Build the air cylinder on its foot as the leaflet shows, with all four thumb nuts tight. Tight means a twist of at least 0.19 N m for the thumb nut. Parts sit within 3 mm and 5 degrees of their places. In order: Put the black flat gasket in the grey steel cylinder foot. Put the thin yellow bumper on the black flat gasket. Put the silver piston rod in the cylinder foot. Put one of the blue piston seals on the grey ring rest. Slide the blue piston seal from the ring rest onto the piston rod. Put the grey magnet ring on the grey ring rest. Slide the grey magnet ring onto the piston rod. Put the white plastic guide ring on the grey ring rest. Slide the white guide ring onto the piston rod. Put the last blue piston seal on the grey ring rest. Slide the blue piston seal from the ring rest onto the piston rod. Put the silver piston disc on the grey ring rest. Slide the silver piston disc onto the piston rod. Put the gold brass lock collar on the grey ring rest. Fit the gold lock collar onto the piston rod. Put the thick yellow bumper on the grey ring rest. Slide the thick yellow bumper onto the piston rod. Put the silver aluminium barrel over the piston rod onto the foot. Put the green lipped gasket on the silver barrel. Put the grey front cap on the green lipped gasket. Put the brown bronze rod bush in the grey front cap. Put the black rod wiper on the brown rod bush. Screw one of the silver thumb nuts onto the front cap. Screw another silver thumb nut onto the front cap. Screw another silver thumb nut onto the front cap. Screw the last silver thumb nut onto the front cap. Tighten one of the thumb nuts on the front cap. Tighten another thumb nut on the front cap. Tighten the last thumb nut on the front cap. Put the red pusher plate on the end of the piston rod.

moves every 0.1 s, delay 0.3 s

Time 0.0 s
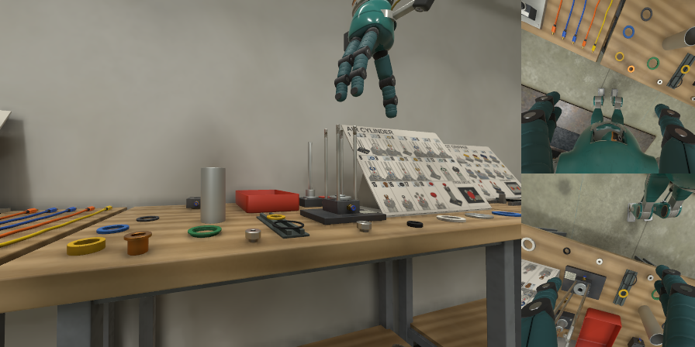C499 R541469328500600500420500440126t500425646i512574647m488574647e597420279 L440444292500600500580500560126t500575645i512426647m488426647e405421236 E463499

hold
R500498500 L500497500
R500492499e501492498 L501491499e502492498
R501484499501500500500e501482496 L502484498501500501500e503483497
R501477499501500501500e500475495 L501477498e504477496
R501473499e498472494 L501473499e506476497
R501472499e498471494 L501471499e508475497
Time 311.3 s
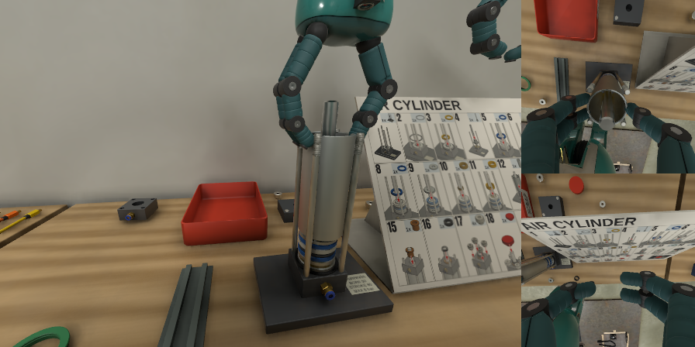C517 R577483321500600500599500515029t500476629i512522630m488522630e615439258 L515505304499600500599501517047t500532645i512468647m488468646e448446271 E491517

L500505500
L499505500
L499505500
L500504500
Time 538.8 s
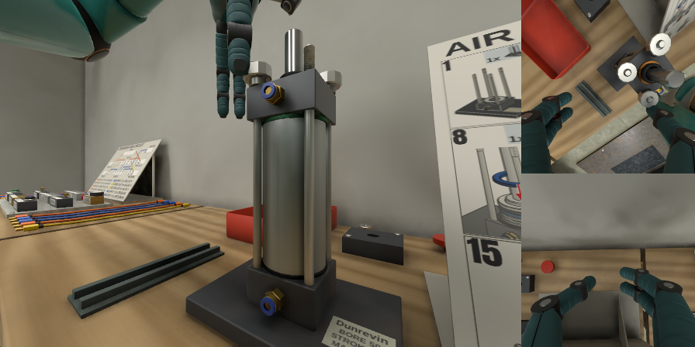C499 R621466285519594528583499444033t500474645i512524646m488524646e618448205 L488477304500600500519500402103t500563645i512442647m488442647e421442327 E534500

L516501508
L518501505
L510501506t500502500
L498499507t500504500
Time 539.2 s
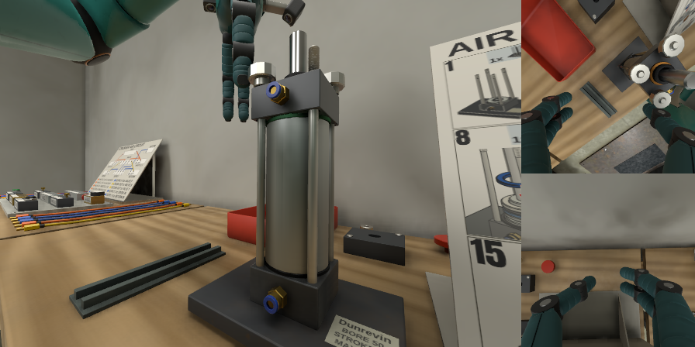C499 R621466285520594528583499444033t500474645i512524646m488524646e619448204 L491477309500600500518500402095t500554646i512442647m488442647e423443328 E534500

L483499498t500504500
L476500485e477497491
L487500472e490493494
L504499466e512491501
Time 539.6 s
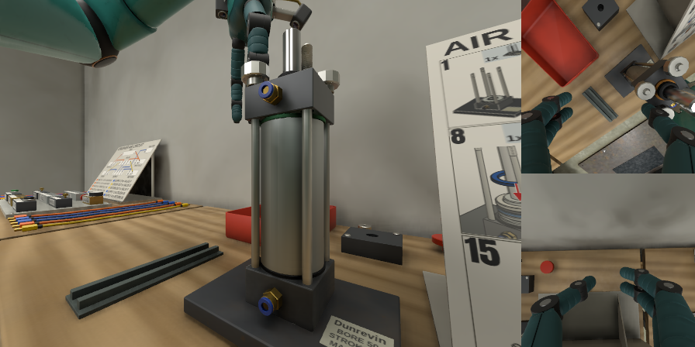C499 R621466285519594528583499444033t500474645i512524646m488524646e618448204 L490477310500600500519500402098t500557646i512442647m488442647e422444328 E534500

L521499476e530491506
L529500492e534494507
L520501505
L504501510
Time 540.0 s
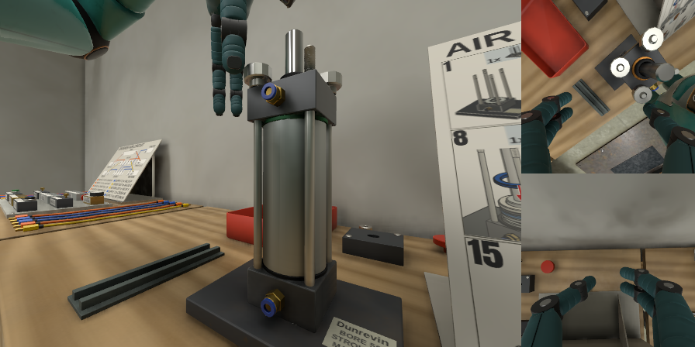C499 R621466285519594528583499444033t500474645i512524646m488524646e618448204 L490477299500600501520501402099t500558646i512442647m488442647e425440328 E534500

L493500507
L489500502
L488501501
L487501504t500498500
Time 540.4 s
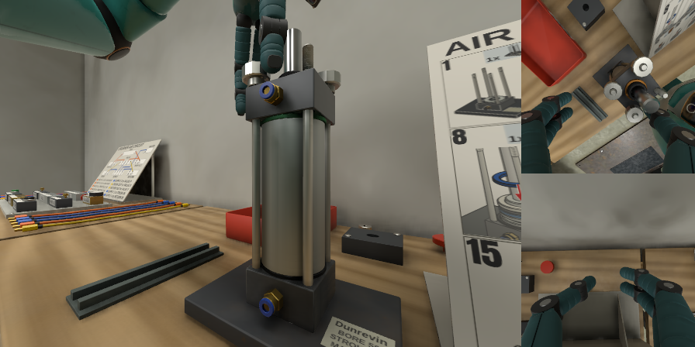C499 R621466285519594528583499444033t500474645i512524646m488524646e618448204 L494477301500600500520500402100t500559646i512442647m488442647e428441329 E534500

L488500508
L491500510t500497500
L496500512t500495500
L501501514t500494500
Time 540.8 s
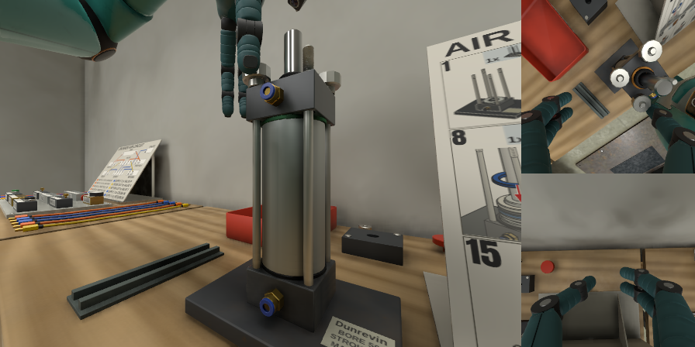C499 R621466285519594528583499444033t500474645i512524646m488524646e618448204 L489477302500600500520500402103t500563645i512442647m488442647e423442328 E534500

L507501514t500493501
L512500512t500493501
L516500508t500495501
L518502505t500496501
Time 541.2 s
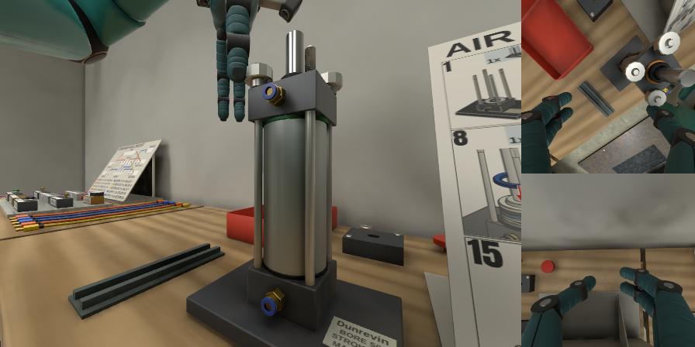C499 R621466285520594528583499444033t500474645i512524646m488524646e619448204 L488477307500600500518500402101t500560645i512442647m488442647e421443328 E534500

L513503506t500499501
L505502509
L497499507t500504500
hold
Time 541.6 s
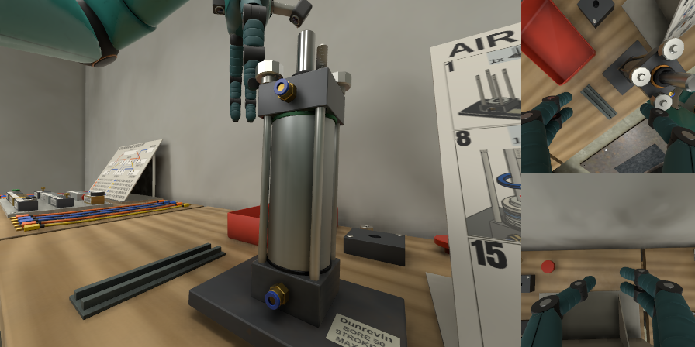C499 R621466285520594528583499444033t500474645i512524646m488524646e618448204 L493477310500600499518499402095t500554646i512442647m488442647e425444329 E534500

Lt500503499
hold
hold
hold
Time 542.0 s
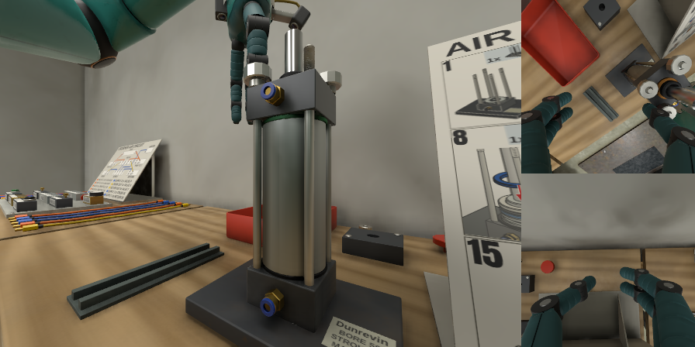C499 R621466285519594528583499444033t500474645i512524646m488524646e618448204 L492477311500600500519500402099t500558646i512442647m488442647e424444329 E534500

L500496500t500491500i500508500m500508500
L501491500t500487500i500511500m500512500e502494498
L501488500i500511500m500512500
L500486499t500494500i500511500m500512500
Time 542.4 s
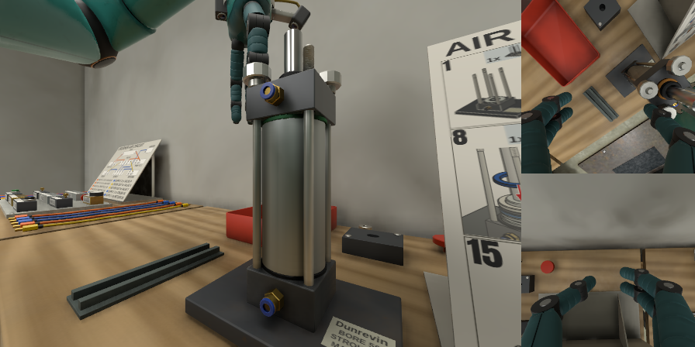C499 R621466285519594528583499444033t500474645i512524646m488524646e618448204 L492476311500600500520500402096t500557645i512444647m488444647e424444329 E534500

L500484500t500497500i500512500m500512500
L502482501t500496500i500512500m500512500
L504482501500497500500t500494500i500512500m500512500e506489497
L507484503500493500500t500492500i500512500m500512500e505484494
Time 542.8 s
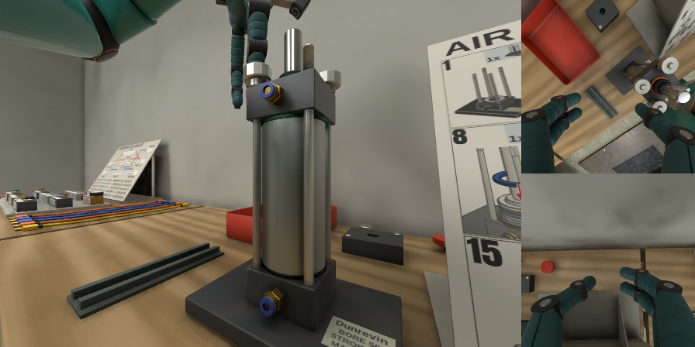C499 R621466285519594528583499444033t500474645i512524646m488524646e618448204 L492470311501600500520500402070t500546645i512458647m488459647e425441328 E534500

L513489508500486500500t500488500i500506500m500505500e508483494
L520496512500481500500t500488500i500506500m500506500e514488497
L524503513500477500500t500489500i500504500e518493500
L525507513500475500500t500495499i500507499m500507499e519497502
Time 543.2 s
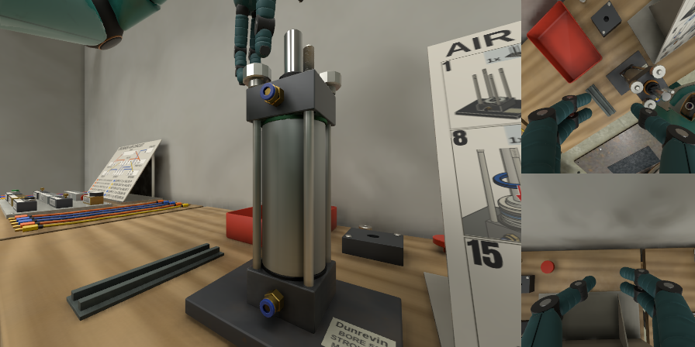C499 R621466285519594528583499444033t500474645i512524646m488524646e618448204 L495464313500600500531500405048t500537645i512471647m488472647e428435326 E534500

L523509513501474500500t500498500i500502500m500501500e517498502
L521511513501473500500t500494499i500505499m500504499e515499502
L520512513500473500500t500488497i500508498m500508498
L519512513500473499500t500499500i500498500m500498500
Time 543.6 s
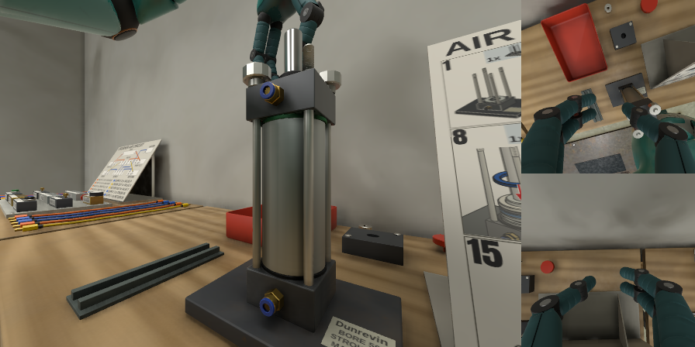C499 R621466285519594528583499444033t500474645i512524646m488524646e618448204 L506466319500600500563500422033t500528645i512477646m488477646e436433327 E534500

L519512513501473499500m500496501
L519513512501474500500
L518514511500474500500
L518514511500473500500t500501501e512501500
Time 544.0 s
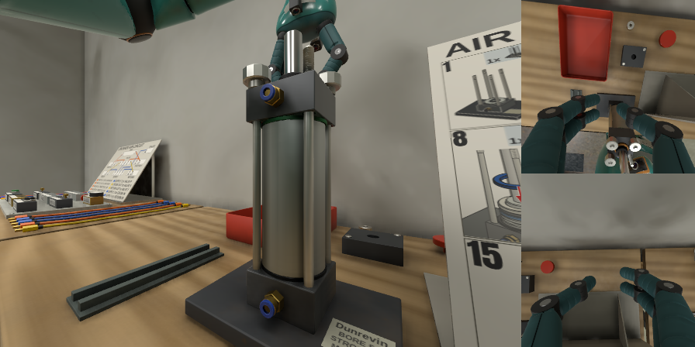C499 R621466285519594528583499444033t500474645i512524646m488524646e618448204 L514471324500600500589500454028t500523644i512478646m488478646e443434328 E534500

L517513512500473500500e513499499
L517513511501474499500
L516514510501474499500
L514515510500473500500
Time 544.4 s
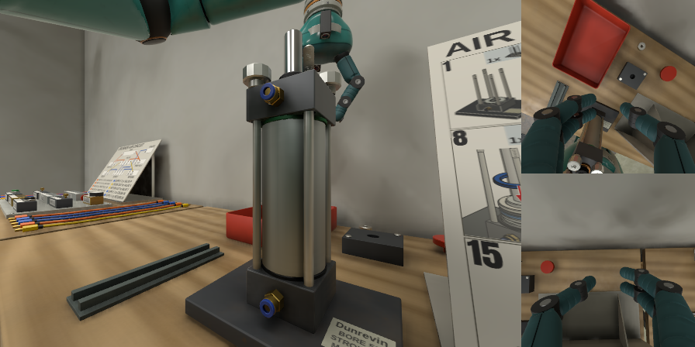C499 R621466285519594528583499444033t500474645i512524646m488524646e618448204 L522477330499600500600501493033t500525646i512476646m488476647e450434328 E534500

L514515511500473500500
L515515511500474500500
L515516511500474500500
L514516511500473500500
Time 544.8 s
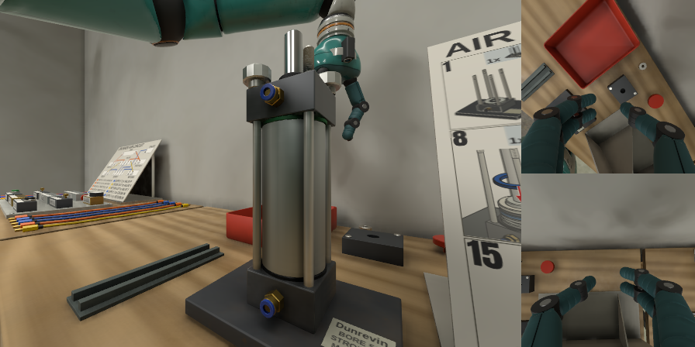C499 R621466285519594528583499444033t500474645i512524646m488524646e618448204 L529483334499600500595501533033t500526646i512475646m488476647e456436328 E534500

L513515511501473499500
L512516510501473499500e513502499
L513517510500474500500e513505499
L513517510500474500500e515510501
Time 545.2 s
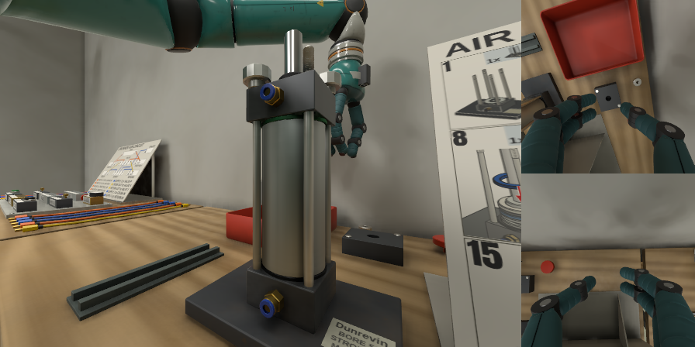C499 R621466285519594528583499444033t500474645i512524646m488524646e618448204 L535490339499600500574500567033t500526646i512475646m488476647e462438328 E534500

L513519510500473500500
L513520511501473500500
L513522510501474500500
L514523509500474499500
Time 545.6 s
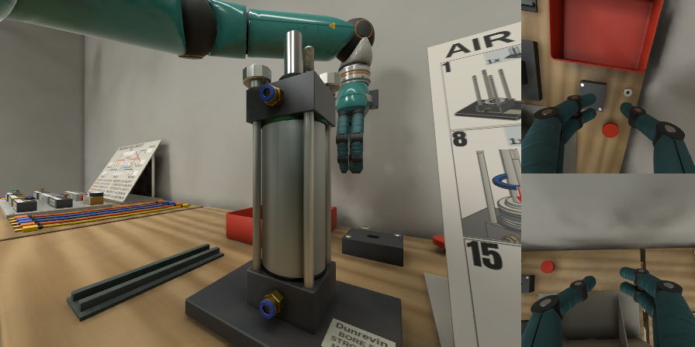C499 R621466285519594528583499444033t500474645i512524646m488524646e618448204 L541498343499600499542501591033t500526646i512475646m488476647e468442328 E534500

L513524509500473500500
L513524510500473500500
L512524509501475500500
L510525508501479500500
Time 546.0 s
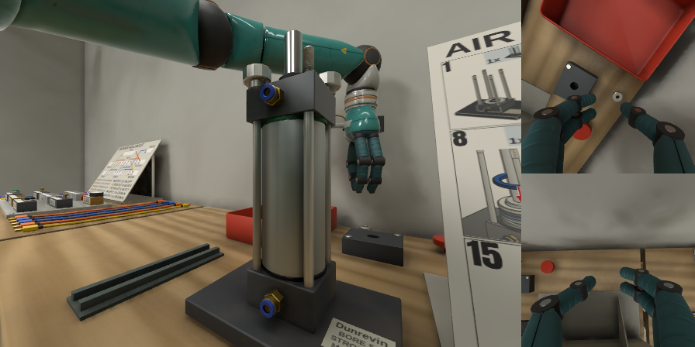C499 R621466285520594528583499444033t500474645i512524646m488524646e618448204 L547508348499600499502501600033t500526646i512475646m488476647e475447328 E534500

L506522506500485499500
L502518503500491499500
L500510501500496500500
hold
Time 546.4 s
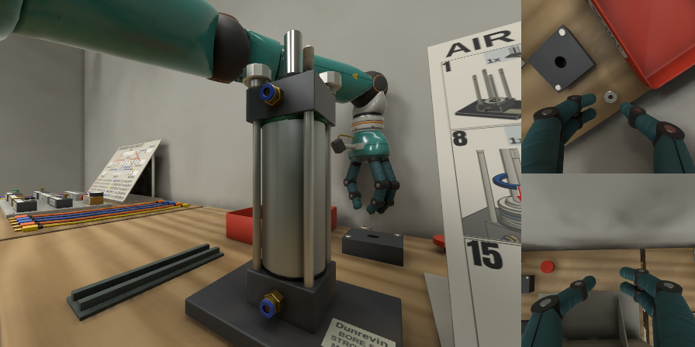C499 R621466285519594528583499444033t500474645i512524646m488524646e618448204 L551518351500600500471500596033t500525646i512475646m488476647e480453327 E534500

hold
hold
hold
L499504501
L499509502501500499500
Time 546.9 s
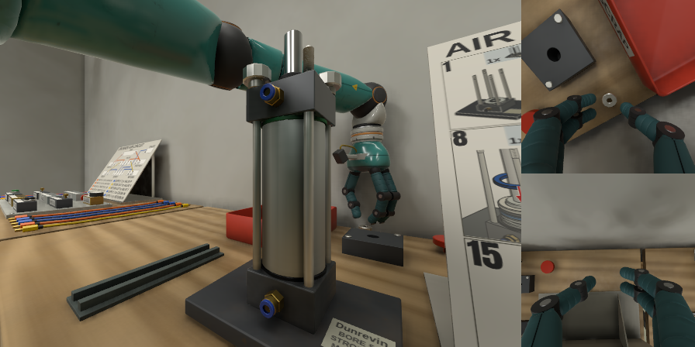C499 R621466285519594528583499444033t500474645i512524646m488524646e618448204 L551521352499600499468500595033t500525646i512475646m488476647e481454327 E534500

L499511503
L500509503
L500508502
L500507501
L499507500
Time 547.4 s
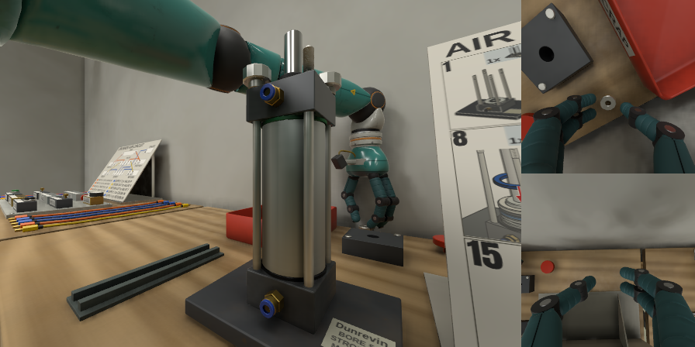C499 R621466285519594528583499444033t500474645i512524646m488524646e618448204 L551524352500600500468500595033t500525646i512475646m488476647e480456328 E534500

L500506499
L500503499
hold
hold
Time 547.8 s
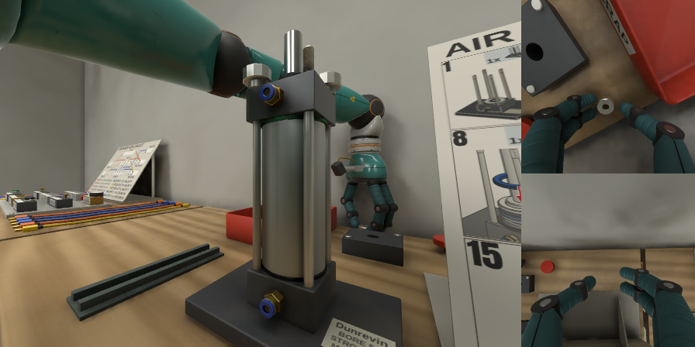C499 R621466285519594528583499444033t500474645i512524646m488524646e618448204 L550528353500600500468500595033t500525646i512475646m488476647e480457328 E534500

Lt500494500i500505500m500505500
hold
L500500501t500494500m500505500
Lt500494500i500505500m500505500
L500500500t500494500i500505500m500505500
